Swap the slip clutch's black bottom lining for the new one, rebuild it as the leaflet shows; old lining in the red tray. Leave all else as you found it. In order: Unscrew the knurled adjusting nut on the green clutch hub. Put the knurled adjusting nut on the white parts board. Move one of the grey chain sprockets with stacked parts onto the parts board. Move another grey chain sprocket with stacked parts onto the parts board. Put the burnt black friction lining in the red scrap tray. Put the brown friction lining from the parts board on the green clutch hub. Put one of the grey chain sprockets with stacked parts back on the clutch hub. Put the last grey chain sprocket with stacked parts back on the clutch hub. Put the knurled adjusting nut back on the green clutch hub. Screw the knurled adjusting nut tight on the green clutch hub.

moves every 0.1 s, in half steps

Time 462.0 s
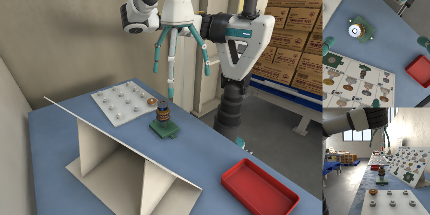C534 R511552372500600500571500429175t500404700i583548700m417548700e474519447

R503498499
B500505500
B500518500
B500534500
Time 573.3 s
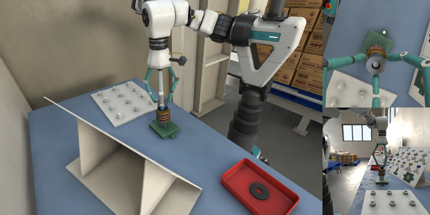C534 R498586391500600500420500439046t500471699i525515699m474514700e482508482

R503498499500340500500e491528503
R503496499500340500500
R503496499500340500500e494518501
R503498502502340501500
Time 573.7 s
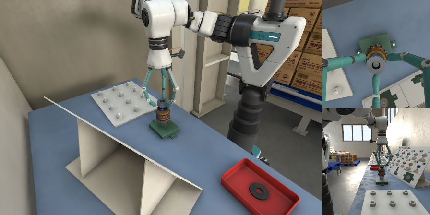C534 R498585391500600500495500400047t500470699i526515699m474514700e481512482

R502498501502340501500
R503498499500340500500e493524503
R503498499500340500500
R503498499500340500500
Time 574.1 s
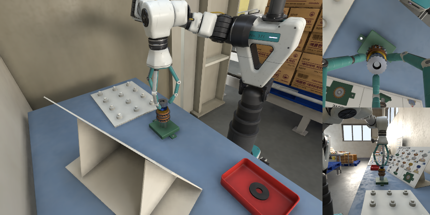C534 R497585391500600500574500432047t500470699i526515699m474514700e480515481

R504498501500338500500e494522501
R504498501500338500500
R504496501500338500500e496516502
R503498499499340502500
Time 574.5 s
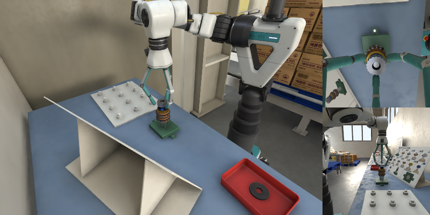C534 R498585391501600500599499514047t500470699i526515699m474514700e479518481

R503496499499340502500
R503498499499340502500e498518503
R503498499500340500500
R503498499500340500500
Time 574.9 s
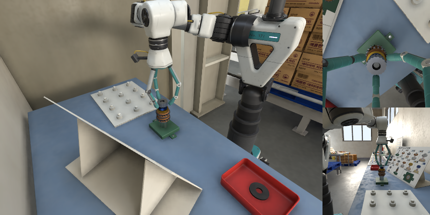C534 R497585391500600500553500585047t500470699i526515699m474514700e479521481

R503498499500354500500
R503498499500378500500e497516501
R503498499500414500500
R504498501500450500500
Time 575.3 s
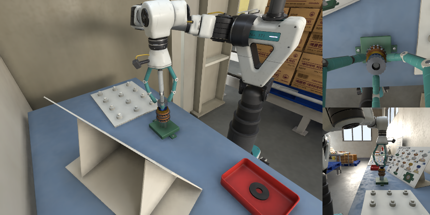C534 R497585391500600500492500600047t500470699i526515699m474514700e478523480

hold
hold
hold
hold
R503496499499504502500t500502500i498499500m503499500
